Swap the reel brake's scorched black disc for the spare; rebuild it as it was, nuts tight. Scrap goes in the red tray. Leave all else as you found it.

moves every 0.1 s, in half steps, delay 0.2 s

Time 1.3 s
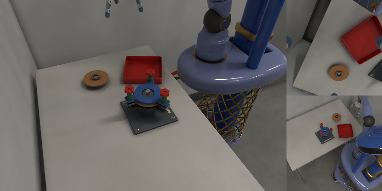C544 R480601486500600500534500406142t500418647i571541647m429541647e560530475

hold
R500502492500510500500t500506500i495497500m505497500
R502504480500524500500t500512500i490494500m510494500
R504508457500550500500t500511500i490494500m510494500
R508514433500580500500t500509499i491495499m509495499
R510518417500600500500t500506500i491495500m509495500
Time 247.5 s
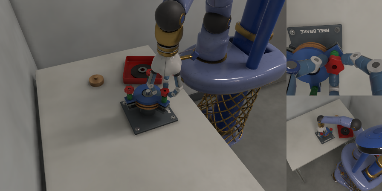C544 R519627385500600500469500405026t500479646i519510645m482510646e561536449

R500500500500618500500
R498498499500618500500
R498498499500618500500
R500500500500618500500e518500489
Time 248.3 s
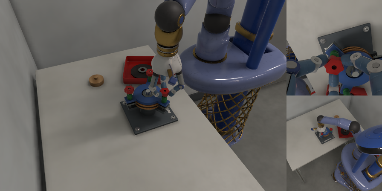C544 R519628385500600500414500551026t500479646i518510645m481510646e566536445

R500498500500618500500m515493492
R500500500500616500500
R499500502500604500500
R500500500500588500500
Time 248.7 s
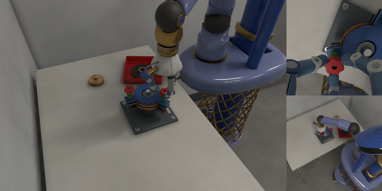C544 R519628385500600500486500599026t500480646i518511645m481510646e569536443

R500498500500552500500
hold
R500500500500502500500
hold
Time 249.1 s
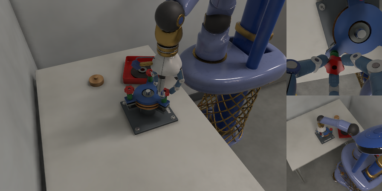C544 R519628385500600500537500593026t500480646i518511645m481510646e571537442

Rt500507497i489496496m512494495
Rt500502499i496499499m504498499
Rt500499500i501500500m499500500
Rt500499500i501501500m499501500
R500498500500494500500t500498500i501501500m499501500
R500498500500464500500t500498500i501501500m498501500
R499500502500428500500t500496500i503502500m497502500
R499500502500402500500
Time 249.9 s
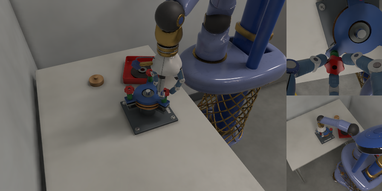C544 R519627385500600500536500593031t500478646i520512646m479511646e571537442

R500500500500388500500t500497500
R500500500500384500500t500498500i502501500m498501500
R500500500500382500500t500498500
R500500500500382500500m499501500
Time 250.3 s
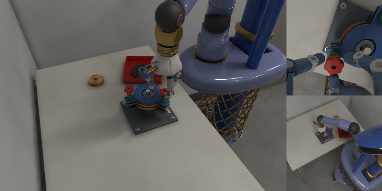C544 R519627385500600500469500595037t500474646i523513646m477513646e568536443

R500498500500384500500
R499498502500384500500
R500500500501382498500e494500505
R500500500501382498500t500499501i501500501
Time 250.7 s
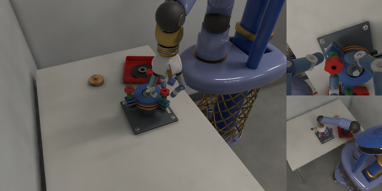C544 R519628385499600500406499535041t500472646i524514646m475514646e565536446

R500500500500382500500
R499500502500384500500
R500500500500384500500
R501500498500382500500
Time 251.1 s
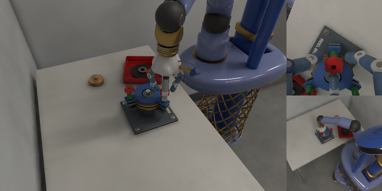C544 R519628385500600500414500449042t500471647i525514647m475514646e564536447

R500498500500382500500
R499498502500382500500
R500500500500382500500
R500500500500384500500
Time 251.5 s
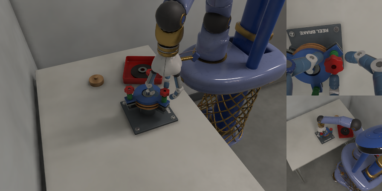C544 R519627385500600500486500401042t500471647i525514647m475514646e561536449

R500500500500384500500
R499500502502382501500
R500500500502382501500
R500500500500382500500
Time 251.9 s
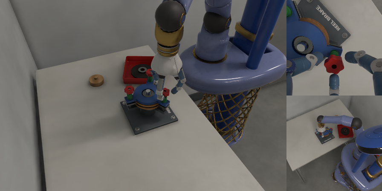C544 R519627385500600499568500427042t500471647i525514647m475514646e558536451

R500498500500386500500t500503500i496498500m502499501
R500498500500396500500t500509500i492496500m507496501e494500505
R500500500500412500500i494497500m509495500
R500500500500448500500i494497500m506497500
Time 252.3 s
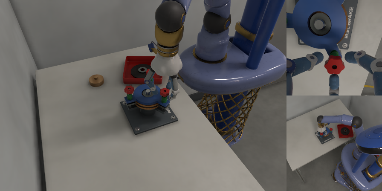C544 R519627385500600500600500507041t500471647i525514647m476514647e555536452

Rt500502499i496497498m503498498
Rt500507497i491493495m509496495
R500500500500506500500t500511495i486490492m514493492
R500500500500538500500t500511495i485489492m515493493
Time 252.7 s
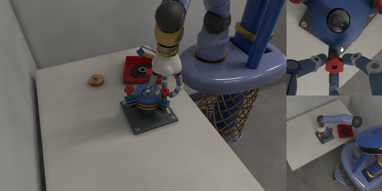C544 R519627385500600500588500547029t500478647i519512648m481511648e555536453

R500498500500572500500t500511495m515493493
R499498502500598500500t500512495i484490492m515491493
R499498502500612500500i483490491m515491492
R499498502500616500500t500512494
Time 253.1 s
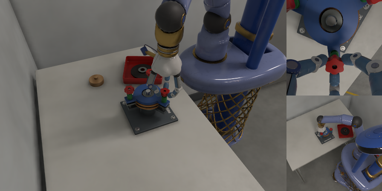C544 R519628385500600500598500521026t500479646i519511647m483511646e555536452

R500498500500618500500
R500498500500618500500
R500498500500618500500
R500498500500618500500
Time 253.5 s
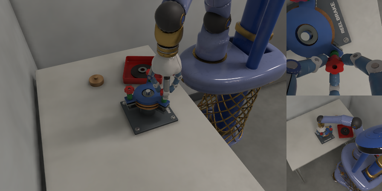C544 R519628385500600500579500439026t500479646i519511647m483510646e558536451

R500498500500618500500
R502498501500618500500
R502498501500616500500
R500498500500616500500
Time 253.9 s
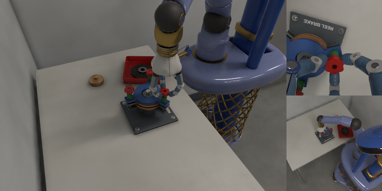C544 R519628385500600500501500400026t500479646i519510647m483510646e560536449

R501498498500618500500e518500489
R501498498500618500500m514491493
R501498498500618500500
R501498498499618502500
